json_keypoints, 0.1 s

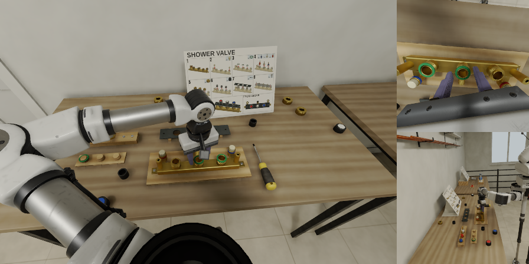R 583 -42 73, -1 0 -100, -29 96 0, 47. Base. Head -6 47. Camera 249 -8 562, 68 -7 -73, -10 -100 0
{"arm": {"points": [583.6, -42.3, 193.0, 592.5, -74.4, 73.0, 572.9, -10.4, 73.1]}, "base": [0.0, 0.0, 0.000], "head": [-0.099, 0.819]}

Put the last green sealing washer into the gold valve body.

{"arm": {"points": [583.6, -42.3, 197.5, 592.4, -74.1, 77.5, 573.0, -10.7, 77.6]}, "base": [0.1, 0.0, 0.000]}
